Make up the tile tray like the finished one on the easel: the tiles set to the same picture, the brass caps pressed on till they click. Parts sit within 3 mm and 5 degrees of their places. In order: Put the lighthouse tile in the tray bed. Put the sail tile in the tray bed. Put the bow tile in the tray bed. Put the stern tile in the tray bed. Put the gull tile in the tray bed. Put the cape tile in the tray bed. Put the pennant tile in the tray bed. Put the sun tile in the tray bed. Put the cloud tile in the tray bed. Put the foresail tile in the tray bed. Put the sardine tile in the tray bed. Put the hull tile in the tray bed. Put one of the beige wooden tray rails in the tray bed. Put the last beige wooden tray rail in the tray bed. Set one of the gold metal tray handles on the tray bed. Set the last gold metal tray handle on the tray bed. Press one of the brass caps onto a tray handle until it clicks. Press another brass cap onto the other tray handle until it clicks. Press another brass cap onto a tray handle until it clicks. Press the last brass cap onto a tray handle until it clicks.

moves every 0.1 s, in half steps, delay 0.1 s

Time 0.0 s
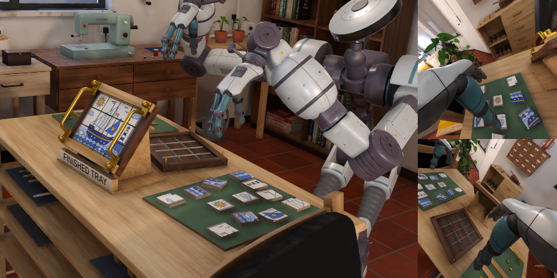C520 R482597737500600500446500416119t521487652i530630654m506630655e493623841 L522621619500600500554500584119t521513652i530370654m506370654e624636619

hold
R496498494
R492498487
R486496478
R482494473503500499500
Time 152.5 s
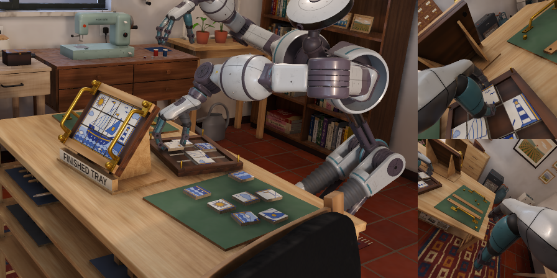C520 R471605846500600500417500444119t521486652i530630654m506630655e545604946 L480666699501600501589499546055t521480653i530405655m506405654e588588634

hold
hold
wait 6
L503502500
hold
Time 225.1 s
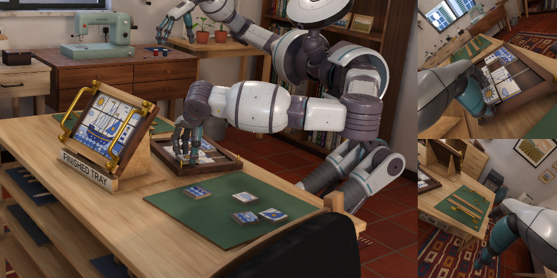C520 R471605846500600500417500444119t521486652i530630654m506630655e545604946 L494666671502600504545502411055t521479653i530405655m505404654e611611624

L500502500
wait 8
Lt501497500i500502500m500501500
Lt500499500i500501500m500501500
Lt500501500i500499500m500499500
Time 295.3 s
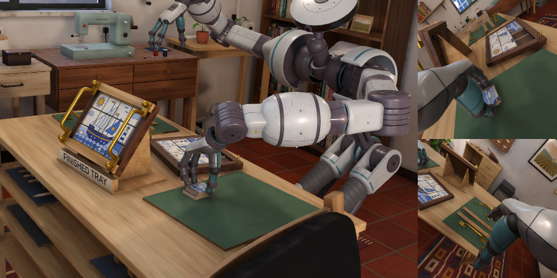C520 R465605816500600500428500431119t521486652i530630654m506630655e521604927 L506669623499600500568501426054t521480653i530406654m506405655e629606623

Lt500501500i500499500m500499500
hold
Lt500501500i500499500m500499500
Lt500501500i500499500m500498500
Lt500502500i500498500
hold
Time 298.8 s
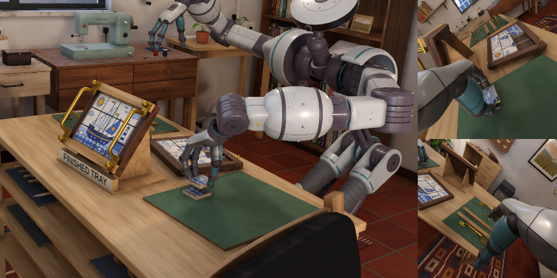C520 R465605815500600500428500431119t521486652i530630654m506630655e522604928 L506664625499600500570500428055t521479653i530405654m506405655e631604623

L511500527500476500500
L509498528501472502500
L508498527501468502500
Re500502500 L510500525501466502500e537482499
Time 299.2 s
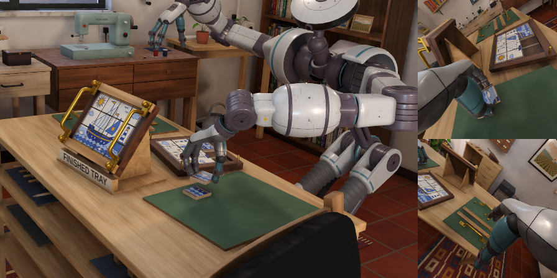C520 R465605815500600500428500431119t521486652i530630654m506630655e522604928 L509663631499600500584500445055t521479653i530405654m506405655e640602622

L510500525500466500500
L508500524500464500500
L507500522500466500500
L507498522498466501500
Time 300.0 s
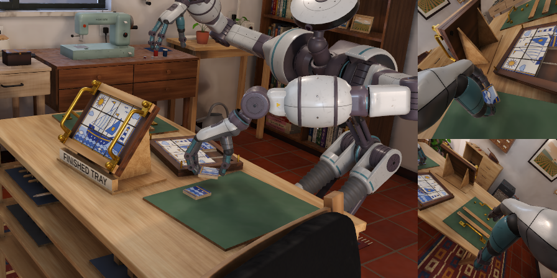C520 R465605816500600500428500431119t521486652i530630654m506630655e522604928 L512663641499600500600501494055t521479653i530405654m506405655e650594622

L507498522500464500500
L507498522500466500500
L507498522500466500500e494486502
L507500522500466500500e490484503
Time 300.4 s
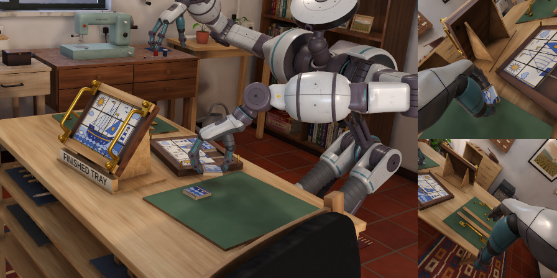C520 R465605816500600500428500431119t521486652i530630654m506630655e522604928 L514663645500600500599500517055t521479653i530405654m506405655e651592623

L506500521497464500500
L506500523499464498500
L506498523500466500500
L507500522500466500500
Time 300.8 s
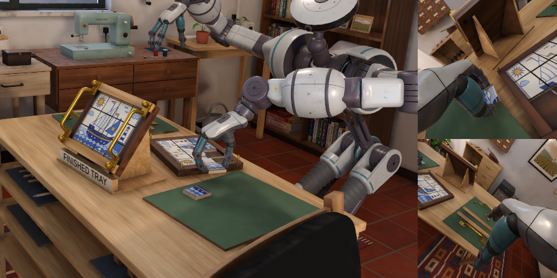C520 R465605816500600500428500431119t521486652i530630654m506630655e522604928 L515663651500600500589501545054t521479653i530405654m506405655e647590623

L507498522497466500500
L506498523497466500500e464482506
L504500522499464498500e461480505
L504500525500464497500e454484506
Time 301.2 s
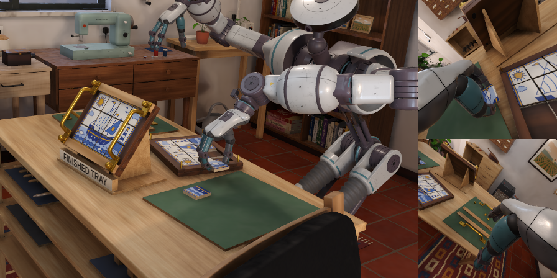C520 R465605816500600500428500431119t521486652i530630654m506630655e521604927 L517663655499600499575501567054t521479653i530405654m506405655e640587624

L505500526499466498500e452486507
L507502525499466498500e455486507
L507502525499466498500e452488510
L504498525499466498500e449486512
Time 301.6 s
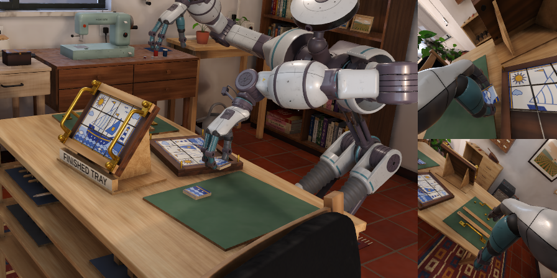C520 R465605816500600500428500431119t521486652i530630654m506630655e521604927 L518663660499600499555501584054t521479653i530405654m506405655e631585625

L504500525500466497500e446490512
L503500523500464497500e444490513
L503500523500464497500e444488516
L504502525500466497500e445492518
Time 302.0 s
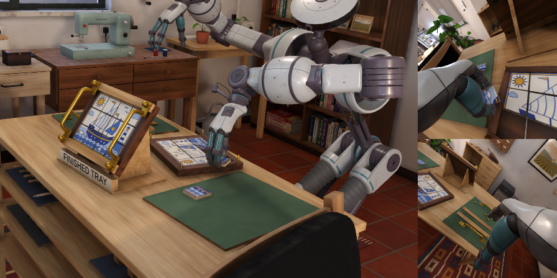C520 R465605816500600501428500431119t521486652i530630654m506630655e522604928 L519663665500600499531501595054t521479653i530405654m506405655e620583628

L503500526499466498500
L503500526499466498500
L504500525500466497500
L503500523500466497500e452492520
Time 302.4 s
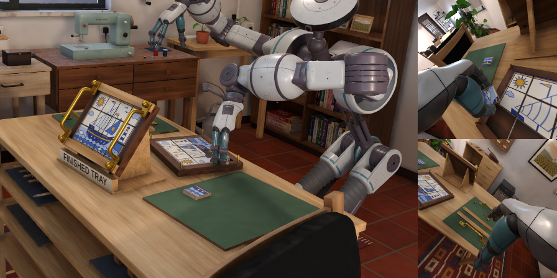C520 R465605816500600500428500431119t521486652i530630654m506630655e521604927 L520663670500600499509501600054t521479653i530405654m506405655e612582630

L501500524500464497500e451476525
L501498524500464497500e452466530
L501496524500466497500e457474526
L502498529502468499500e458474528
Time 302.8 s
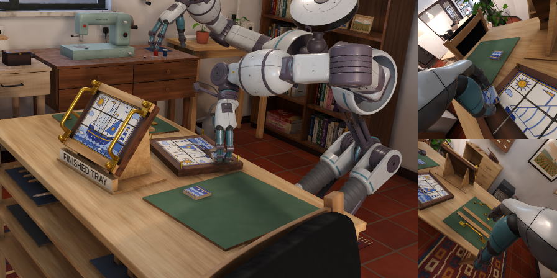C520 R465605816500600500428500431119t521486652i530630654m506630655e521604927 L520663676501600499480501598054t521479653i530405654m506405655e600578636

L502502529502468499500e457468533
L501500530499472498500e461476528
L501500530499478498500e468492520
L501500524502486499500e478490517
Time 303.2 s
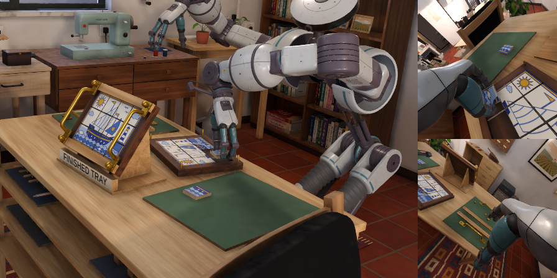C520 R465605816500600500428500431119t521486652i530630654m506630655e522604928 L521663682501600499460501592054t521479653i530405654m506405655e592573642

L502506519502490499500e482486516
L501506512e487480515
L501508504e491482512
L500508500e495492507
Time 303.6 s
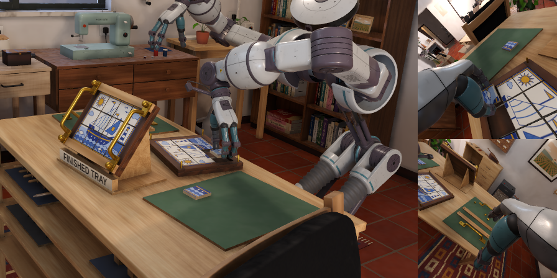C520 R465605816500600500428500431119t521486652i530630654m506630655e522604928 L521664685502600499456501590054t521479653i530405654m506405655e590570645

L500506500
L500504500500498500500
hold
Lt499494499
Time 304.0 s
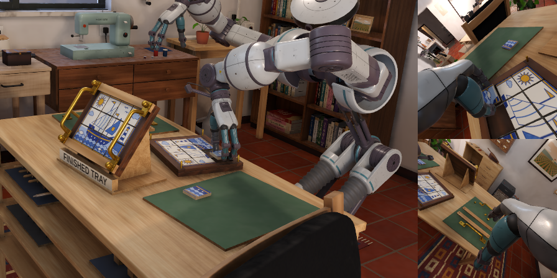C520 R465605815500600500428500431119t521486652i530630654m506630655e522604928 L521666685502600499455501589054t521479653i530405654m506405655e589570645

L500498500
hold
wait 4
L499500498503500498500
L499502498505500496500
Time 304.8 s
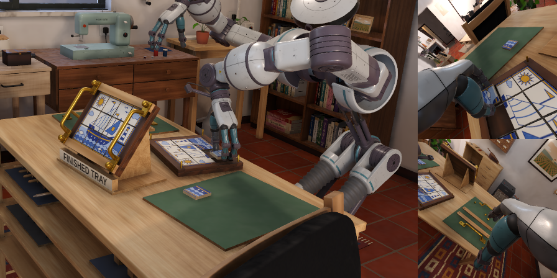C520 R465605816500600500428500431119t521486652i530630654m506630655e522604928 L521665685502600500455501589054t520479653i530405654m506405655e589570645

L500502497505500496500
L500504500
L500504500
L500504500
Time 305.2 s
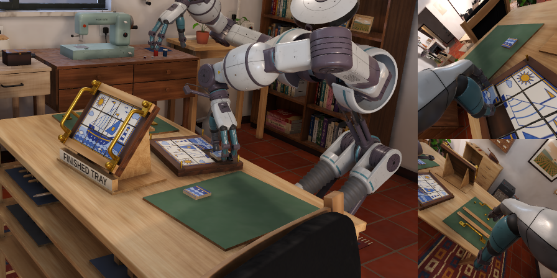C520 R465605815500600500428500431119t521486652i530630654m506630655e522604928 L521666685504600502455500589054t520479653i530405654m506405655e589571645

L500502500
L500502500
hold
hold
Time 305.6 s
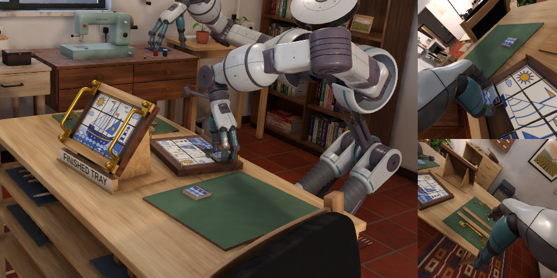C520 R465605816500600500428500431119t521486652i530630654m506630655e522604928 L521667684504600502455500589054t520479653i530405654m506405655e589571645

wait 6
Lt500497500i500502500m500502500
Lt500499500i500501500m500501500
Lt500501500i500499500m500499500
hold
Lt500501500i500498500m500499500
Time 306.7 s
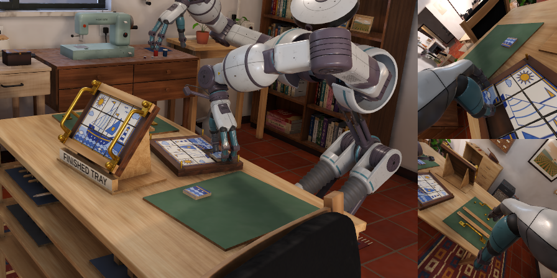C520 R465605816500600500428500431119t521486652i530630654m506630655e522604928 L521667684504600502455500589056t520481653i530404655m506404655e589571645

Lt500503500i500496500m500496500
Lt501505500i500495500m500494500
hold
hold
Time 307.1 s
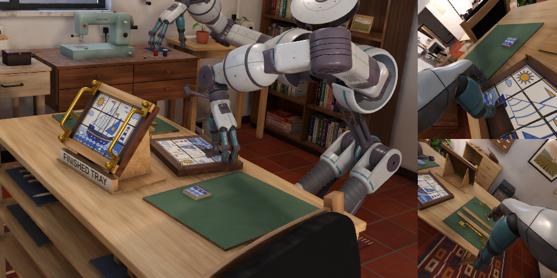C520 R465605816500600500428500431119t521486652i530630654m506630655e522604928 L521667685504600502455500589063t521483653i530400655m506400655e589571645

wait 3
L500498500t500501500i500499500
L500492500
L500486500
L500482500
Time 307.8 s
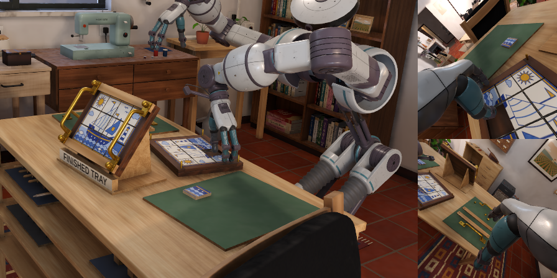C520 R465605816500600500428500431119t521486652i530630654m506630655e522604928 L521666684504600502455500589068t521486653i530398655m505398655e589571644

L500478497500504500500
L499476493500508500500
L498480484500514500500
L496486475500520500500e527486492
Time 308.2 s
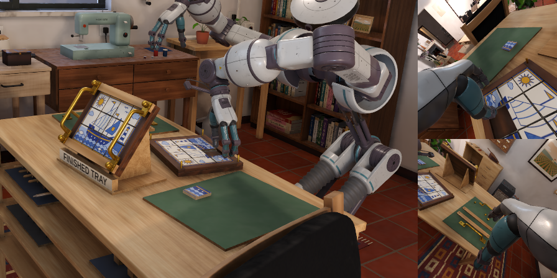C520 R465605816500600500428500431119t521486652i530630654m506630655e522604928 L521661683504600502459500591068t521486653i530398655m505398655e592568644

L497492470500526500500
L497496470498532501500
L496498472500536503500
L497500474500536503500
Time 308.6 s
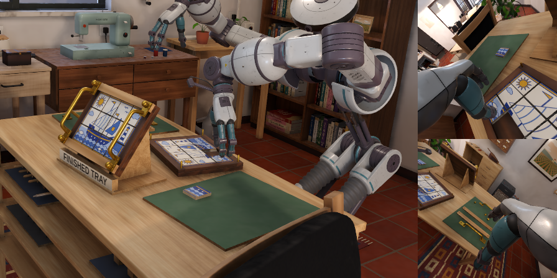C520 R465605816500600500428500431119t521486652i530630654m506630655e521604927 L520659677504600501479500598068t521486653i530398655m506398655e600567641

L496500472500536503500e541498481
L496500472500538500500e545502480
L498500471500538500500e551522471
L501504472500536503500e554540465
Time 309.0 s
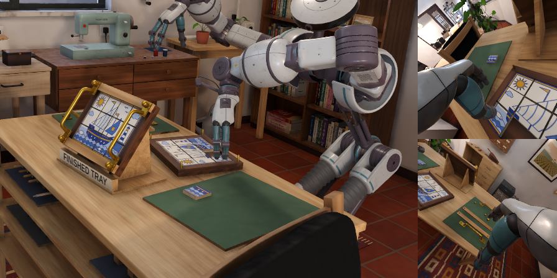C520 R465605816500600500428500431119t521486652i530630654m506630655e522604928 L519659672504600500503500600068t521486653i530398655m506398655e606567638

L498500471500536503500e557534468
L497502474501536502500e555540470
L496500475501536502500e556542471
L495500474500536503500e557532476
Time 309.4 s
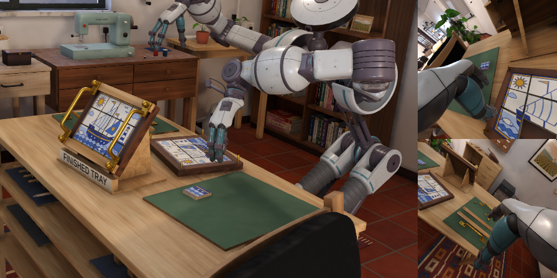C520 R465605815500600500428500431119t521486652i530630654m506630655e522604927 L519659666504600499530500595068t521486653i530398655m506398655e617575631

L496502472500538503500
L496500472501538502500
L496500472501536502500
L495500471501536502500
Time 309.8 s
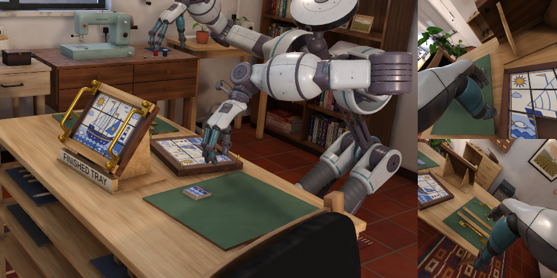C520 R465605816500600500428500431119t521486652i530630654m506630655e521604927 L518659660503600498558500581068t521486653i530398655m506398655e632582626

L493500472501536502500e553514489
L495500474502536503500e549512492
L495500474502536503500
L495502474501536502500
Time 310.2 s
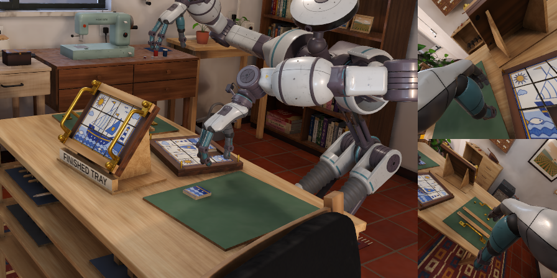C520 R465605816500600500428500431119t521486652i530630654m506630655e522604928 L516659654502600497578500563068t521486653i530398655m506398655e641584624

L495504474501538502500
L492500473503538500500
L492500473503536500500
L492500473501536502500e520506500
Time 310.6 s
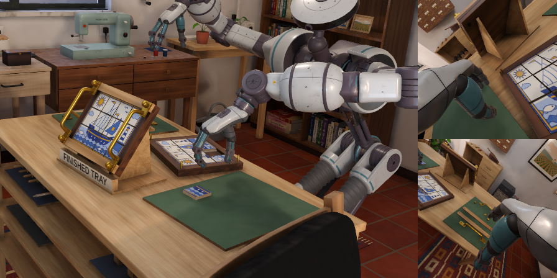C520 R465605816500600500428500431119t521486652i530630654m506630655e522604928 L515659648501600498592500538068t521486653i530398655m506398655e648588623

L492500473501536502500e517504499
L492500473503536500500e512508499
L492500473503536500500e506510498
L492504473503536500500e503512498
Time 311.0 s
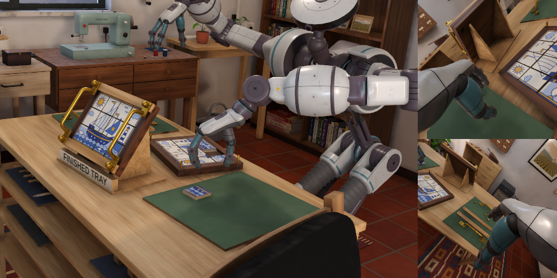C520 R465605816500600500428500431119t521486652i530630654m506630655e522604928 L513659643501600498599499512068t521486653i530398655m506398655e650589623

L490500475501538502500
L490500475501538502500
L489498473501536502500
L489502473502536499500
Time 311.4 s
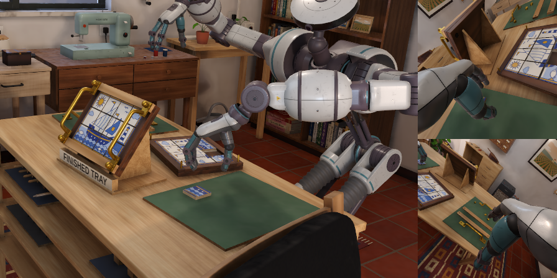C520 R465605816500600500428500431119t521486652i530630654m506630655e522604928 L511659638500600499599500488068t521486653i530398655m506398655e649592623

L490502475502536499500
L489502476500536500500e472514499
L489500476500538500500e467512500
L487498474500538500500e458514502
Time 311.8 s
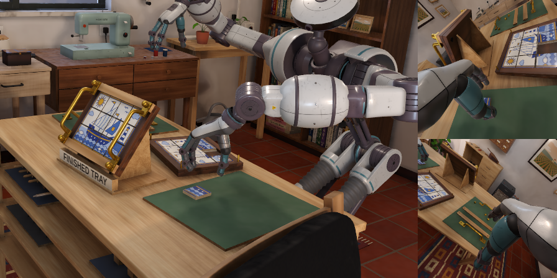C520 R465605815500600500428500431119t521486652i530630654m506630655e522604927 L509660632499600499591500458068t521486653i530398655m506398655e642596622

L489500473500536500500e460514501
L489500473500534500500
L488506471502532499500
L485506471502526499500
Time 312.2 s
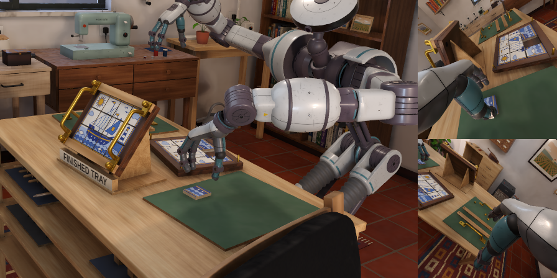C520 R465605816500600500428500431119t521486652i530630654m506630655e521605927 L506660626499600500576501436068t521486653i530398655m506398655e633600623

L490520477499518498500
L493526485499512498500
L497530490
L499528496500502500500e490506500
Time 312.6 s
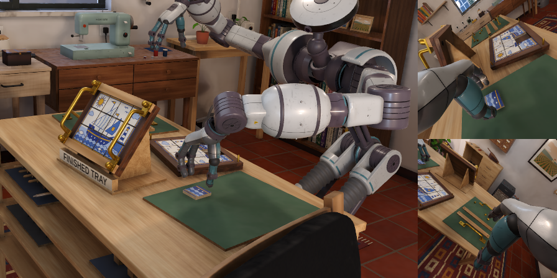C520 R465605816500600500428500431119t521486652i530630654m506630655e521604927 L504664622499600501568501426068t521486653i530398655m506398655e627603623

L499526498
L500522500
L500518500
L500514500
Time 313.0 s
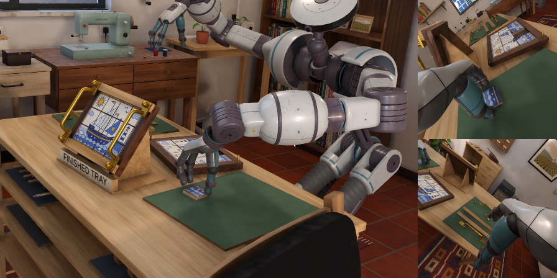C520 R465605816500600500428500431119t521486652i530630654m506630655e521604927 L504669621499600501567501426068t521486653i530398655m506398655e627605623

L500512500
L500508500
L500504500
hold
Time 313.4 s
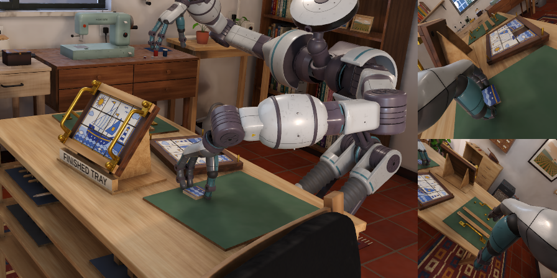C520 R465605816500600500428500431119t521486652i530630654m506630655e521604927 L504671621499600500567501426068t521486653i530398655m506398655e627606623

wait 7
Lt500497500i500503500m500503499
L498502501t500496500i500502500m500502499
L498504501t500499500
L500504500t500499500i500501500
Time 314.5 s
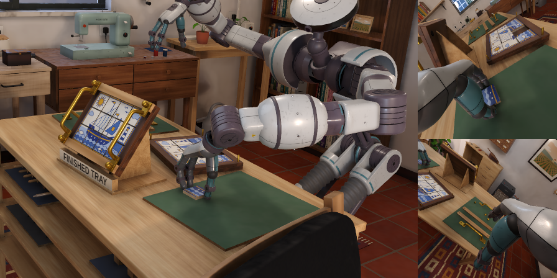C520 R465605816500600500428500431119t521486652i530630654m506630655e521604927 L504671621499600500567501426064t521484653i530400655m506400654e627606623

L500504500t500496500i500503500m500502500
L500506500t500494500i500504500
Li500504500m500502500
Lt500500499i500499500m500500501
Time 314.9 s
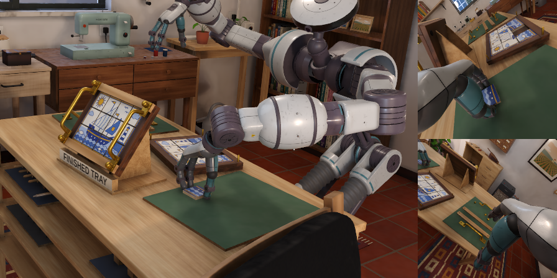C520 R465605816500600500428500431119t521486652i530630654m506630655e521604927 L504672622499600500567501426061t521483653i530402655m506401654e627606623

Lt500501500
Li500497500
Lm500499500
hold
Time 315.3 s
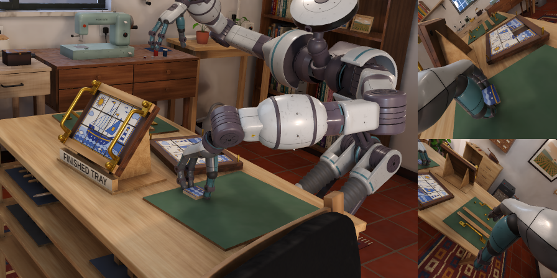C520 R465605816500600500428500431119t521486652i530630654m506630655e521604927 L504672622499600500567501426061t521483653i530402655m506402655e627606623

hold
Lt500499500
hold
Lt500498500i500501500m500502500
Lt500495500i500505500m500505500
L500504500m500505500
Lt500495500i500505500m500505500
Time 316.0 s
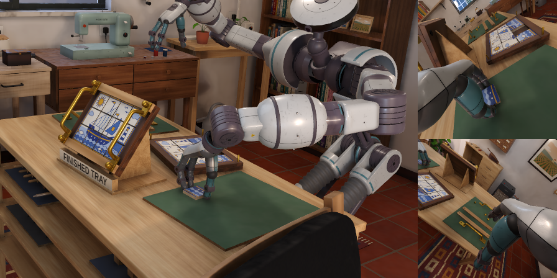C520 R465605816500600500428500431119t521486652i530630654m506630655e521604927 L504672622499600500567500426059t521483653i530403655m506405655e627606623

L500502500t500495500i500505500m500504500
Lt500499500i500501500m500501500
Lt500495500i500501500
Lt501493499i500502499m500501499
hold
Lt501492499i500503499m500503499
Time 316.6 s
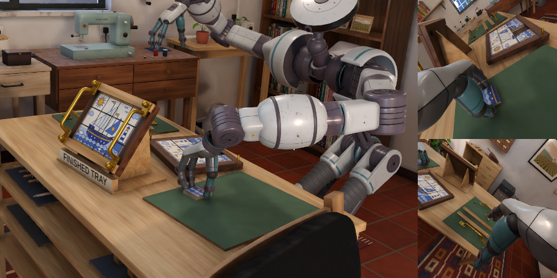C520 R465605816500600500428500431119t521486652i530630654m506630655e521604927 L504672621499600500567501426055t521482653i530407654m506407654e627606623

L500500500
Li500503500
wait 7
L499498498
hold
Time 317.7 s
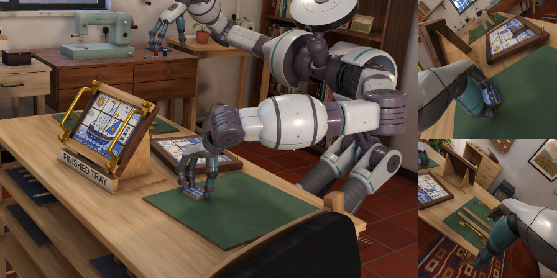C520 R465605816500600500428500431119t521486652i530630654m506630655e521604927 L504672621499600500567501426054t521481653i530407654m506407654e627606623

L500498500
L500496500
L500494500
Lt499494500i500504500
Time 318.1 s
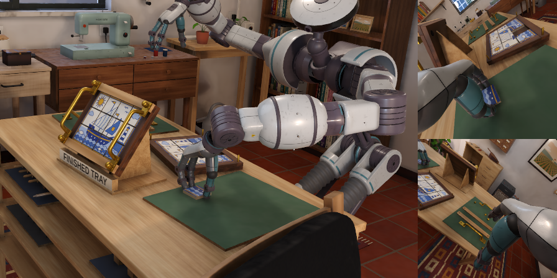C520 R465605816500600500428500431119t521486652i530630654m506630655e521604927 L504671621499600500567501426054t522481653i530407654m506407654e627606623

hold
hold
hold
L501500502500498500500
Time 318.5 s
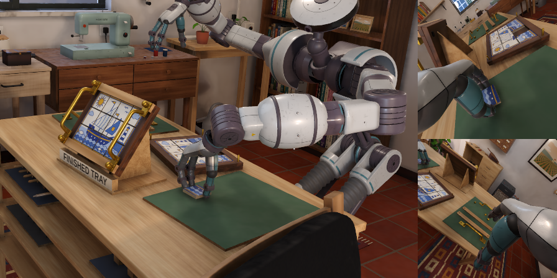C520 R465605816500600500428500431119t521486652i530630654m506630655e521604927 L504671621499600500567501426054t521481653i530407655m506407654e627606623

L502500503500494500500
L505500503500490500500
L508498507500484500500e523488497
L510498510500478500500e533484497
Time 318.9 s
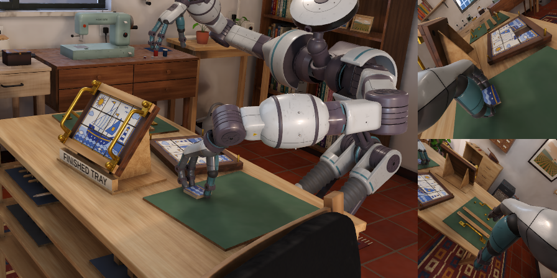C520 R465605816500600500428500431119t521486652i530630654m506630655e521604927 L505671622499600500571501430054t521481653i530407655m506407654e630605623

L512496509500472500500
L514500512500468500500
L515498513500466500500
L517498515498464501500
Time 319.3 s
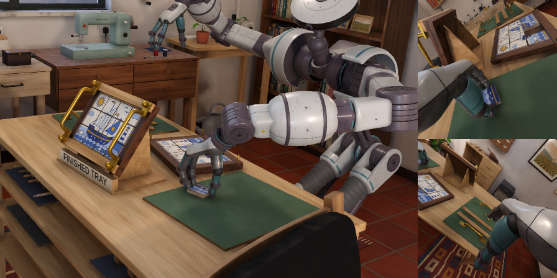C520 R465605816500600500428500431119t521486652i530630654m506630655e522604928 L507671624500600500583500444054t521481653i530407655m506407654e636602622

L518498514498464501500e544478498
L517498515501464502500t501493499e538476500
L515498513501464502500e538478503
L515498513500464500500
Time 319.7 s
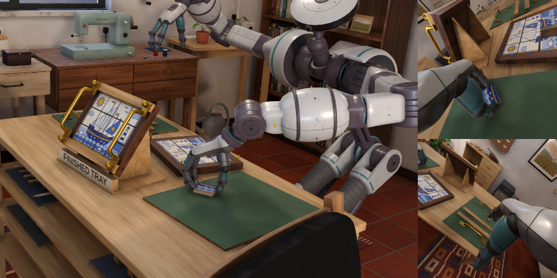C520 R465605816500600500428500431119t521486652i530630654m506630655e522604928 L511670627500600500596500472054t521481653i530407655m506407654e647597622

L515500513500464500500
L514498515498464501500
L517498515500464500500
L514498515500464500500e515482503
